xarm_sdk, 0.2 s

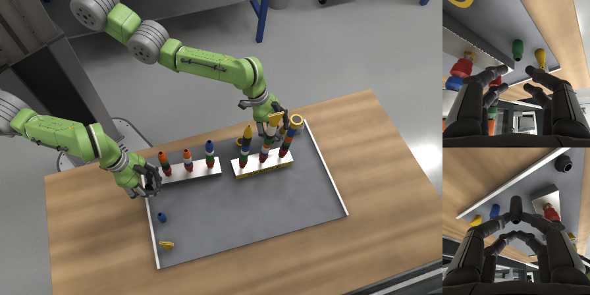R 556 20 112, 34 21 -91, -53 85 0, 12, tips 19 -14 146, 18 14 146, -18 6 146, -18 -5 146. L 675 436 91, 50 17 -85, -33 94 0, 28, tips 18 22 147, 18 -22 147, -18 -22 146, -18 22 147. Base. Camera 912 -56 992, -32 31 -89, 69 73 1
right.set_servo_cartesian([556.0, 19.9, 112.3, -179.8, 23.8, -147.9])
right.set_gripper_position(81)
right.move_thumb(18.8, -13.9, 146.3)
right.move_index(18.4, 14.1, 146.0)
right.move_middle(-18.4, 6.4, 146.1)
right.move_ring(-18.4, -5.0, 146.2)
left.set_servo_cartesian([674.7, 435.7, 90.6, -179.8, 32.0, -160.7])
left.set_gripper_position(191)
left.move_thumb(18.0, 22.5, 146.6)
left.move_index(18.4, -21.8, 146.7)
left.move_middle(-18.4, -21.9, 146.3)
left.move_ring(-18.4, 21.7, 146.7)
base.move(0.0, 0.0, 0.0)

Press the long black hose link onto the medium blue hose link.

right.set_servo_cartesian([572.7, 33.4, 155.5, -179.7, 23.3, -142.3])
right.set_gripper_position(0)
right.move_thumb(18.8, -3.9, 142.3)
right.move_index(18.4, 0.1, 141.0)
right.move_middle(-18.4, -7.6, 140.1)
right.move_ring(-18.4, 9.0, 139.2)
left.set_servo_cartesian([675.2, 435.9, 90.6, -179.8, 32.0, -160.7])
left.set_gripper_position(190)
left.move_thumb(18.0, 23.1, 146.1)
left.move_index(18.4, -21.7, 146.7)
left.move_middle(-18.4, -21.4, 146.3)
left.move_ring(-18.4, 21.3, 146.6)
base.move(0.1, 0.1, 0.0)
